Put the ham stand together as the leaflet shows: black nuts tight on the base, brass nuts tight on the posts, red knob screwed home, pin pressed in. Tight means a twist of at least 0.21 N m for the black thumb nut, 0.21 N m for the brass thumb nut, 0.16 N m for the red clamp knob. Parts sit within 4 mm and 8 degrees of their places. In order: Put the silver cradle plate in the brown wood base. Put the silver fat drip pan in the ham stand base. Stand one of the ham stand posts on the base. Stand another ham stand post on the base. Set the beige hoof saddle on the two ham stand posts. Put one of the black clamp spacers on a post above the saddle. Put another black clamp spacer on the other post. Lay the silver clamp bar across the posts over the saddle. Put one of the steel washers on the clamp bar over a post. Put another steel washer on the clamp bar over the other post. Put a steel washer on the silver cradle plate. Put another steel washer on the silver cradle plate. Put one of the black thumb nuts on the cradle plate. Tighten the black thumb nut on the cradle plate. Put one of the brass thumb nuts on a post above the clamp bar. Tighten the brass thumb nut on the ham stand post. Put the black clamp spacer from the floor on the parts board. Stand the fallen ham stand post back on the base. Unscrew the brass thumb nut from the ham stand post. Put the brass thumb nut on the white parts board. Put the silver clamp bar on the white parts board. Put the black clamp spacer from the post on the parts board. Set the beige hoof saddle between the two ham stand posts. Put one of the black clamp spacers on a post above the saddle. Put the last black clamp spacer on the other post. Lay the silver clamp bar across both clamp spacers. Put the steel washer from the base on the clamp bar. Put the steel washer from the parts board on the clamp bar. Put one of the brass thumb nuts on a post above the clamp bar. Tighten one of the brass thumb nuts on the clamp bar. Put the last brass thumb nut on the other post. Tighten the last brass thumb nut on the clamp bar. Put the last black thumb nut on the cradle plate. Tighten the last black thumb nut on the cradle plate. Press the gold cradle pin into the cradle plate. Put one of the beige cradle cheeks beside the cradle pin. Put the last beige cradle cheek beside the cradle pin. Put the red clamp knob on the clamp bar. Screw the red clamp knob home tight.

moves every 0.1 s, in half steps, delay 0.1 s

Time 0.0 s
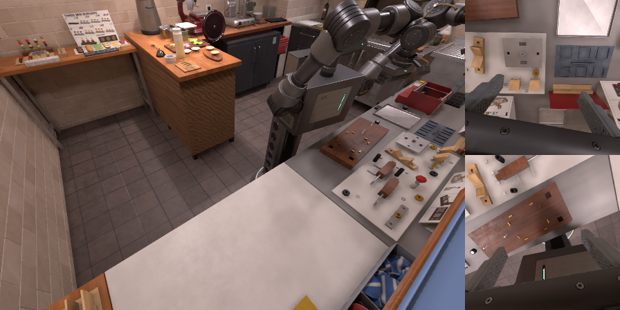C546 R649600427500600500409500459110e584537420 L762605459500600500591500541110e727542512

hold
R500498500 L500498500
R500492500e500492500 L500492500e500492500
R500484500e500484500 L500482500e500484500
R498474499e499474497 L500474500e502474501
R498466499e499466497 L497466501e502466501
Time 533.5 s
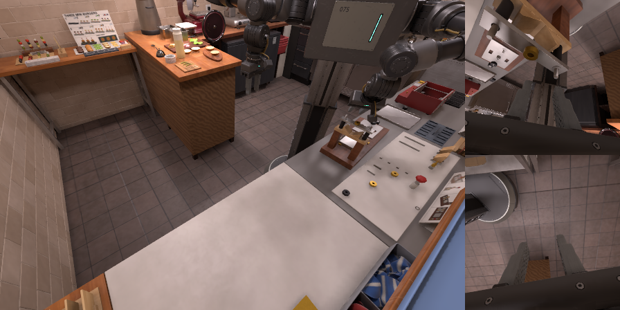C546 R521604448500600500428500431042e486521494 L634616429520581556406499534031e678533389

L584528375473502508500
L580552379475504509500
L577568387475504509500
L573582392475504509500
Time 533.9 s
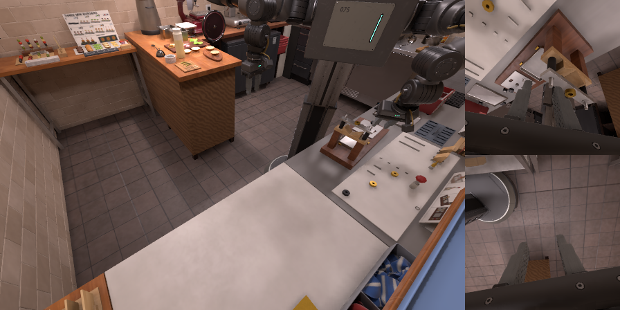C546 R522604448500600500428500431042e486521494 L650621405515590541406499535031e693526389

L572588393475502509500
L569592394477502508500e549558496
L569592394477502508500e553574498
L569594396477502510500e551574502
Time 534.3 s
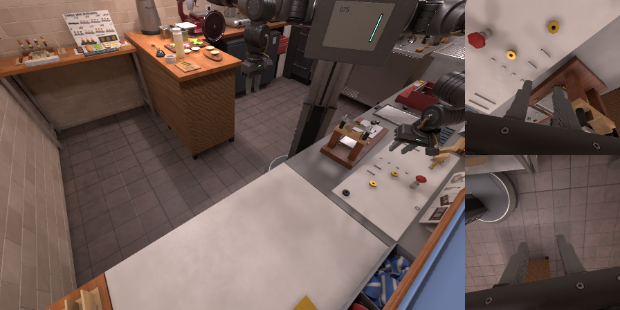C546 R521604448500600500428500431042e486521494 L664637385510596527407499537031e703534388

L568594398477502510500e543566507
L568596398475504509500e532566507
L565594399477504508500e525576513
L560588408477502508500
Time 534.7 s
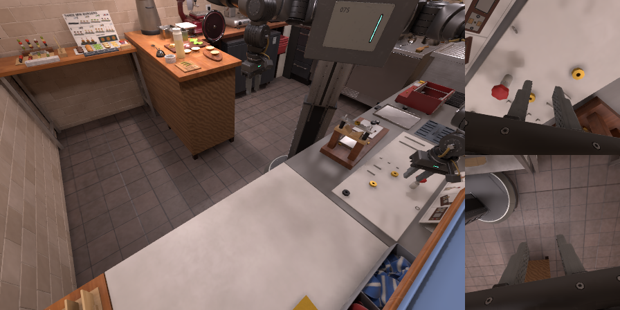C546 R522604448500600500428500431042e486521495 L678655365504599513408499539031e711547389

L552582422482500508500
L537568446485500505500
L518554473
L503530493
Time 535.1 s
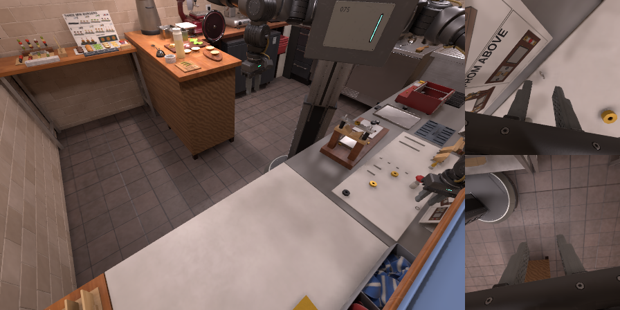C546 R522604448500600500428500431042e486521494 L688670349500600501408500540031e712561391

L498514499
hold
hold
hold
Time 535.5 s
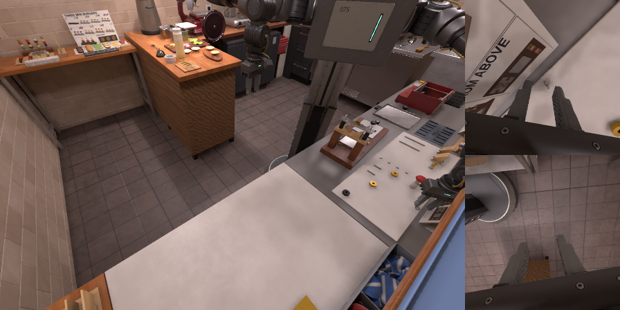C546 R521604448500600500428500431042e486521494 L689674348500600500408500540031e710564391

L500500500497496501484
L497500501497488503500
L497500501495478502500
L497500501492470503500
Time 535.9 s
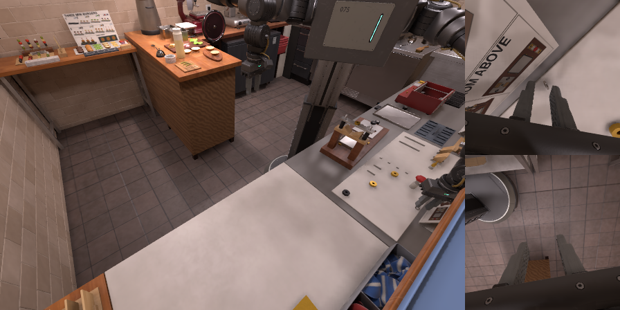C546 R521604448500600500428500431042e486521494 L689674348499600499407500537016e712564391

L497498501490466503500
L498498499488464502500
L496498498488462502500
L497500501488462502500
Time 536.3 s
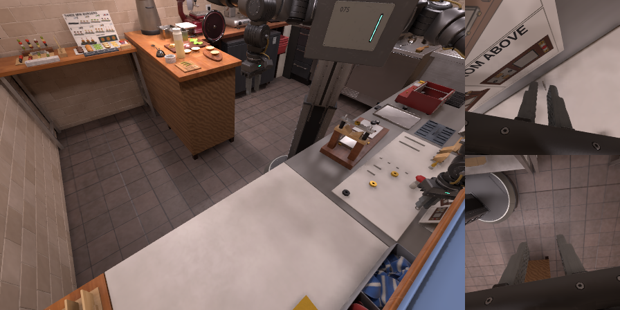C546 R522604448500600500428500431042e486521494 L688674348499600492401500516015e716564392

L496500500488462502500
L497500501489462500500
L498498499490462498500
L497498501490462498500
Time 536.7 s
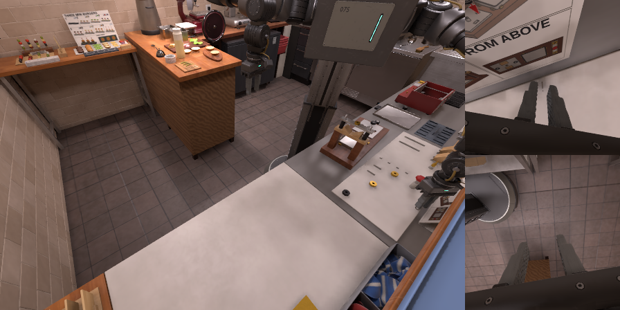C546 R521604448500600500428500431042e486521494 L688674348501599485401500490015e719566393

L499498502490464498500
L499500502490468498500
L500500500493476497500
L500500500494484498500
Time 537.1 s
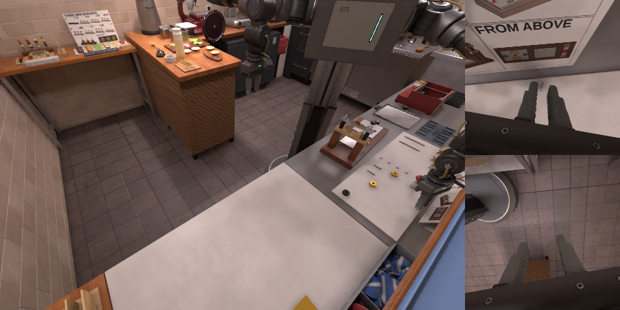C546 R521604448500600500428500431042e486521494 L687674348507598479406499466015e720567394

hold
L500500500500496500500
hold
hold
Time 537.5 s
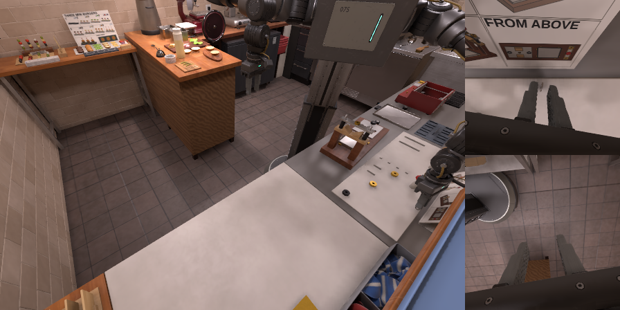C546 R521604448500600500428500431042e486521494 L687674348509597477409499459015e719568394

hold
L502508501
L502516501501502498500
L502522501
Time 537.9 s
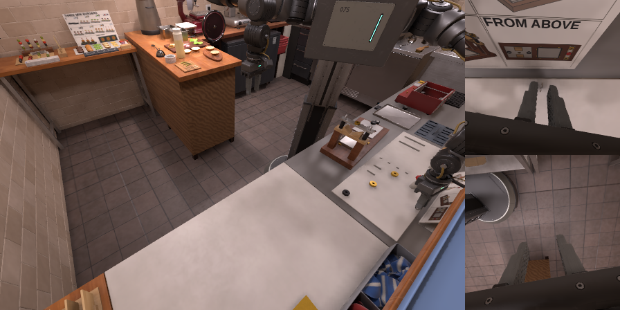C546 R521604448500600500428500431042e486521494 L687674348510597478409500459015e719568394

L500518500
L500512500
hold
hold
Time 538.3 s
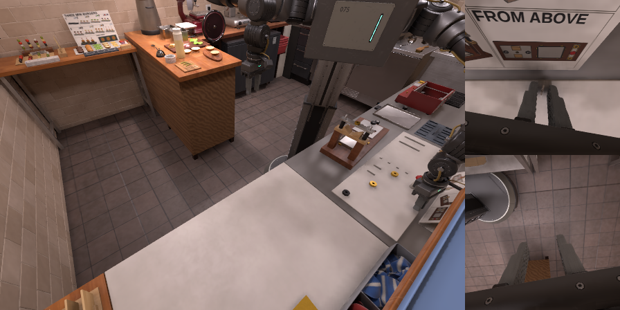C546 R521604448500600500428500431042e486521494 L687678348510597478409500459015e717571394

L500498500500500500484
hold
L500500500
hold
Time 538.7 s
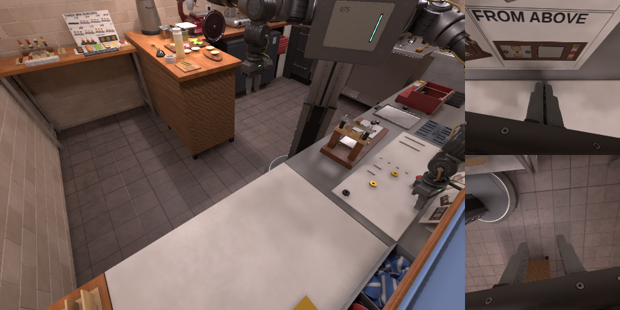C546 R521604448500600500428500431042e486521494 L687678348510597478409500459001e717571394

hold
L502492501
L502486501
L500480500
L498484499
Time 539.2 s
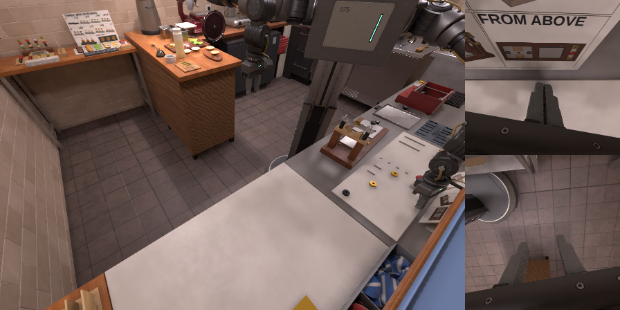C546 R521604448500600500428500431042e486521494 L688676348510597478409500459001e718570394

L500488500
hold
hold
hold
L490502504501500507500
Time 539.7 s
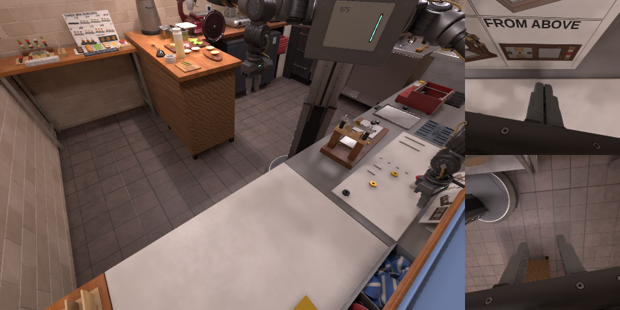C546 R521604448500600500428500431042e486521494 L688674348510597478409500459001e718568394

L477502510503500514500
L460500518503502525500
L447498524503504534500e535500510
L440498529506504539500
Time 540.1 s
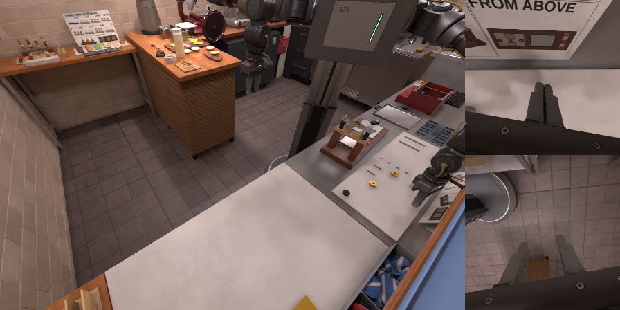C546 R521604448500600500428500431042e486521494 L682674351499598479409491460001e721569395

L437498528505504541500
L441498528506504539500
L450502523504504532500
L466508514503502523500
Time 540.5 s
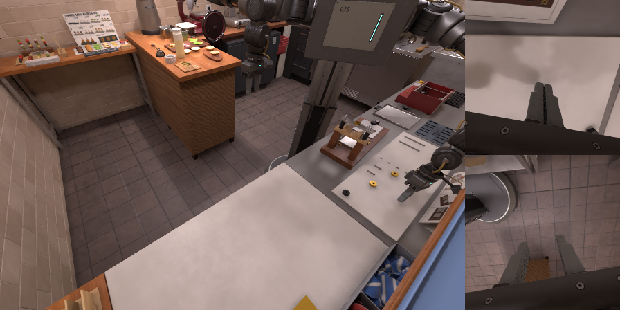C546 R522604448500600500428500431042e486521494 L671674356474595483413469462001e728570398

L481518509501502513500
L492520503
L497516503
L497508501
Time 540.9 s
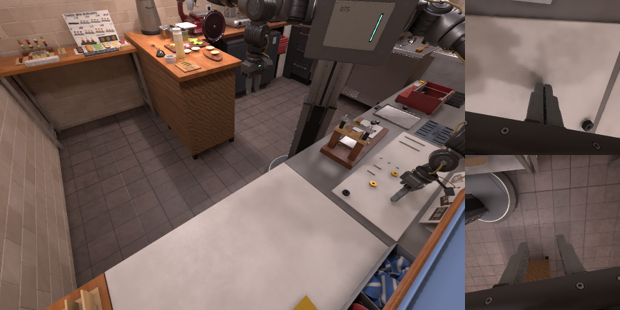C546 R522604448500600500428500431042e486521494 L667677357466593484415462462001e729574400

hold
hold
L502502501502500501514
L502502501502500501507
hold
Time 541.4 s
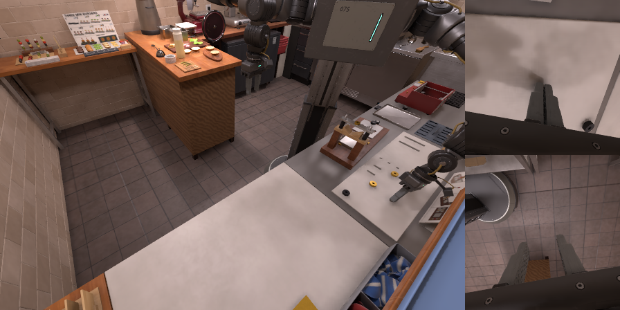C546 R521604448500600500428500431042e486521494 L667678358466593484415462462003e729575400

hold
L500498500
hold
L502498501
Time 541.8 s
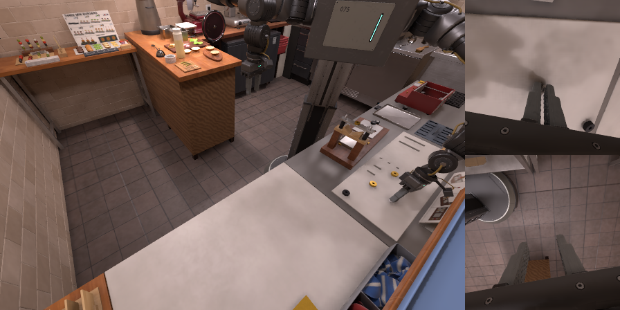C546 R522604448500600500428500431042e486521494 L667678358465593485416462462006e729575400

L506498502
L511494505
L513486505
L511484505502500496500
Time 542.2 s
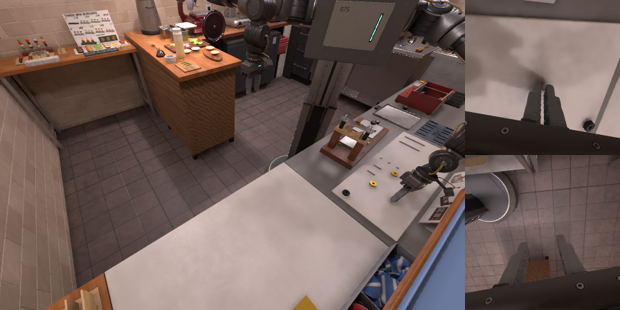C546 R521604448500600500428500431042e486521494 L668677358466593485416462462006e730574400

L507484503504500491500
L501490503508500482526
L496494498512500470500
L494498498514500465500
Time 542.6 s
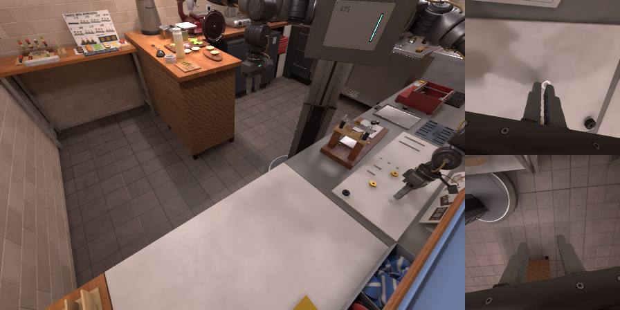C546 R522604448500600500428500431042e486521494 L670675359471595487414468461006e729572399

L493496495515500463500
L496496498514500467500
L496496498511500474500
L498498499506500485500
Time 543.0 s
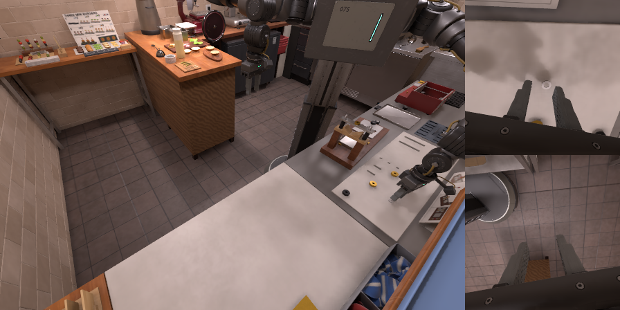C546 R521604448500600500428500431042e486521494 L669674358493600496409492459032e712569393

hold
L502500501501500498500
L502500501
hold
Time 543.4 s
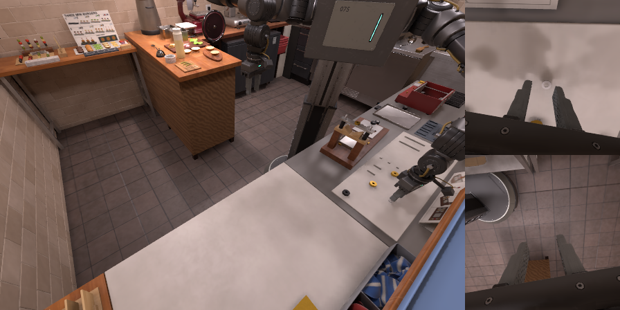C546 R521604448500600500428500431042e486521494 L668674358499600499409499459032e706569392

hold
hold
L497502501
L497506501
L496510500
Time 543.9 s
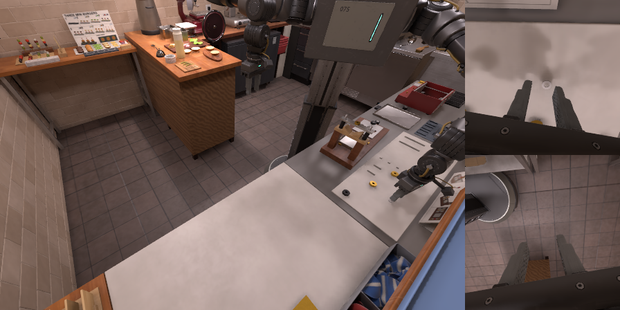C546 R521604448500600500428500431042e486521494 L668674358500600499409500459032e706569392

L494510500
L494510500502500501500
L494512500
L496512500
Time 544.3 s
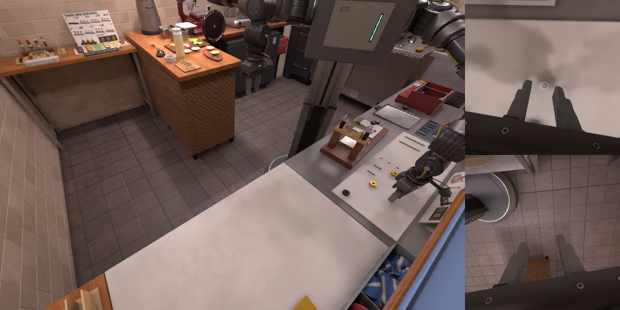C546 R521604448500600500428500431042e486521494 L667676358500600500409499459032e704571392

L496512500501498498500
L496510500
L496510498
L498510499
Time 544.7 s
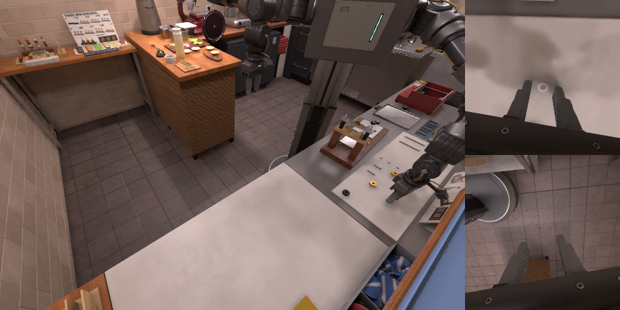C546 R522604448500600500428500431042e486521494 L666678358500600501409500459032e701573393

L500510500
L502508501
L500500500
hold
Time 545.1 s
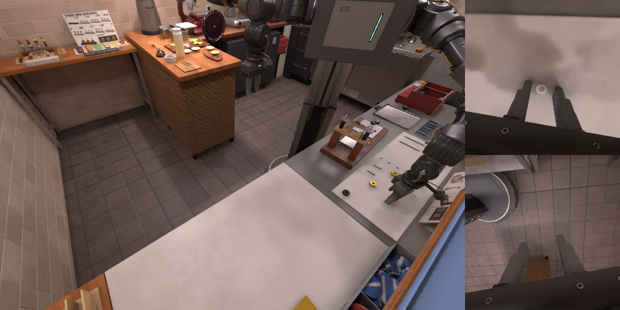C546 R521604448500600500428500431042e486521494 L666680358500600501409500458032e700574393

hold
L500500500
hold
hold
L500500500500500500468
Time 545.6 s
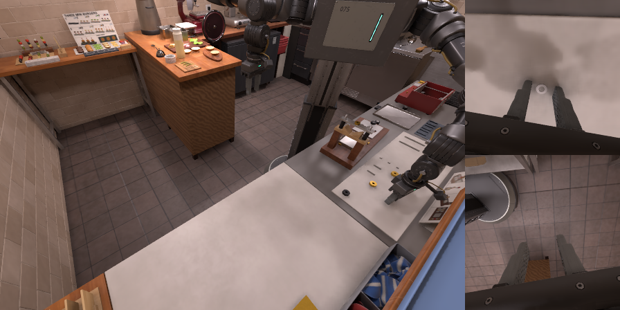C546 R521604448500600500428500431042e486521494 L666680358500600501409500458032e700574393

hold
L502500501
hold
hold
hold
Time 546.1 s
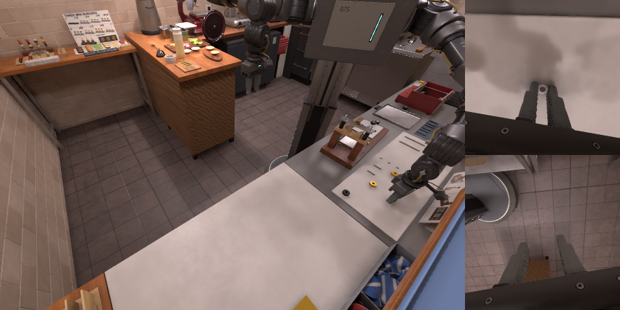C546 R521604448500600500428500431042e486521494 L666680358500600501409500458014e700574393

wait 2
L500484500
L498464504
L494436515
L490420530
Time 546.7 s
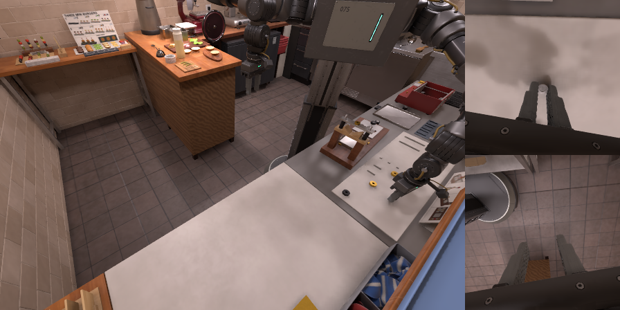C546 R521604448500600500428500431042e486521494 L666675358500600500409500458014e702572392

L482412549
L478414564
L475414572
L474416574
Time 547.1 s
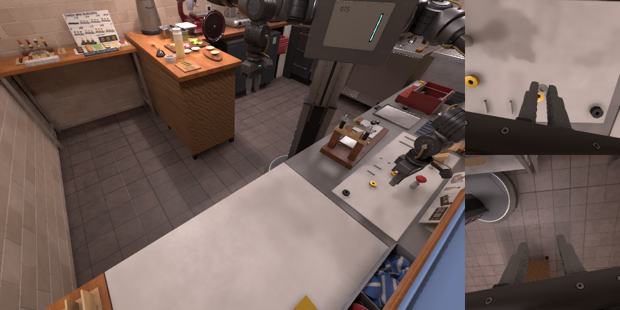C546 R522604448500600500428500431042e486521494 L663659368500600500409500458014e710562391

L473416575e506442492
L472416577e494420489
L472416577e483412489
L472416579e473410491
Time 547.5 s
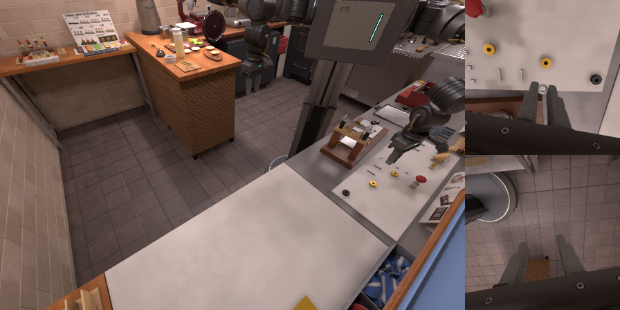C546 R522604448500600500428500431042e486521494 L657642382500600500409500458014e713551389

L472418579e470416494
L471418581e460408498
L471428586e452422502
L470434589
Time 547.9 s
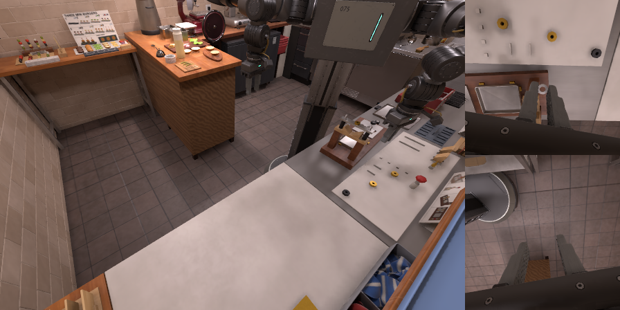C546 R521604448500600500428500431042e486521494 L652627398500600500409500458014e707535388

L467454590
L469478585
L477504560
L487520531
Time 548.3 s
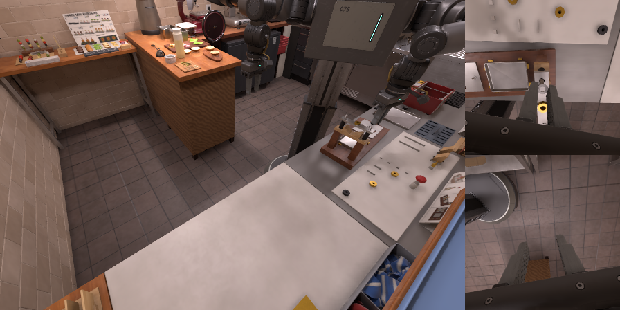C546 R521604448500600500428500431042e486521494 L646619414500600500409500458014e696526388

L495520511
hold
hold
L502500501
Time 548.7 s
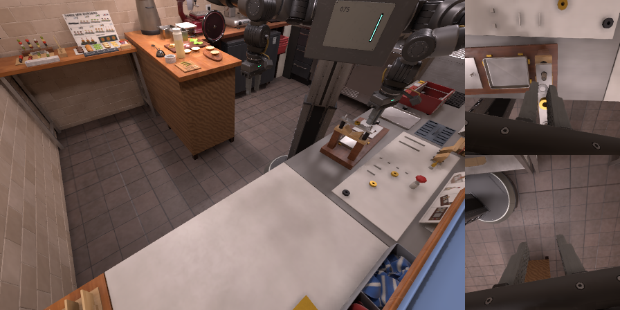C546 R522604448500600500428500431042e486521494 L645622416500600501409500458014e692529388

hold
L502502496
L505504487500502500500
L509506482
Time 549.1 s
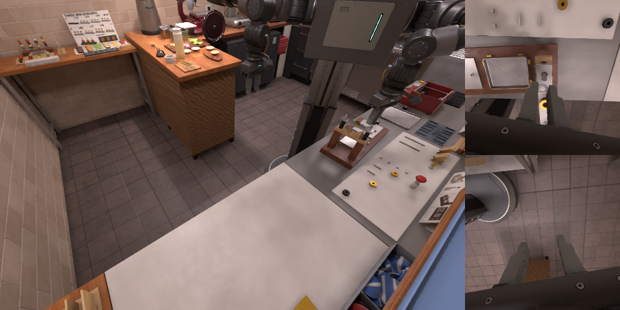C546 R521604448500600500428500431042e486521494 L645622416500600501409500458014e693529388

L508508486
L505508493
L501504498
hold
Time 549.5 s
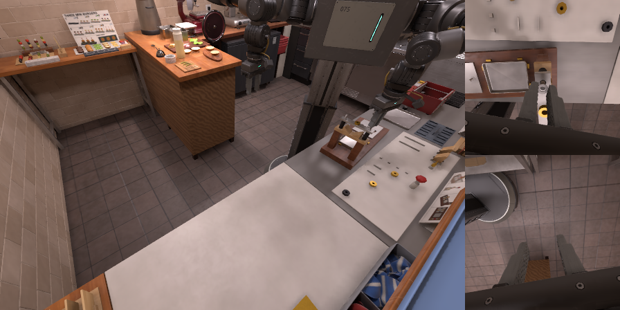C546 R522604448500600500428500431042e486521494 L646624414500600501409500459014e695530388

hold
hold
hold
L500502500
L499504502
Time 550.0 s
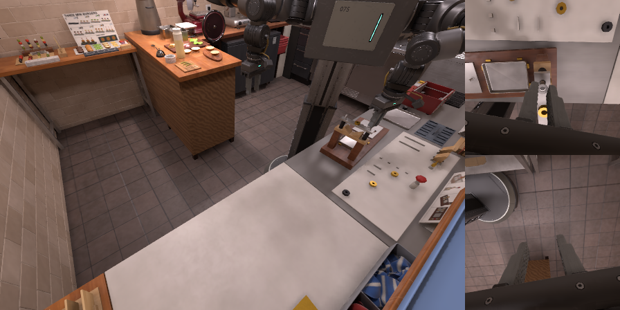C546 R521604448500600500428500431042e486521494 L646624414500600501409500459014e695530388

L499508502498500499500
L500510500
L500510500
L500510500
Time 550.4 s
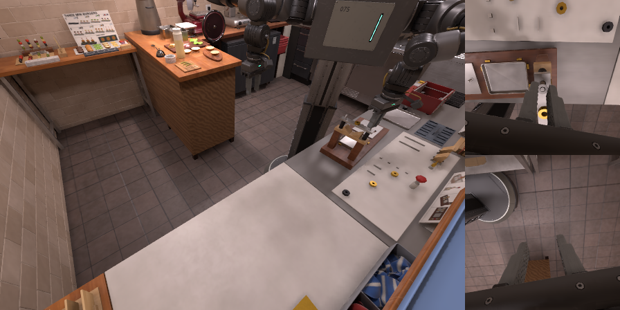C546 R521604448500600500428500431042e486521494 L646625414500600500409500459014e694531388

L502512501
L502514501
L500512500
L500510500
